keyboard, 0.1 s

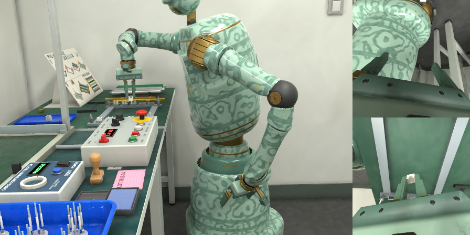R -216 319 1640, 0 100 0, -97 0 -23, 19. L 200 680 1325, -27 78 57, -90 1 -44, 110. Base. Camera 1165, -1 25 97, 100 4 0

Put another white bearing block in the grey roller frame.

R> x9 B 0 0 -3.1
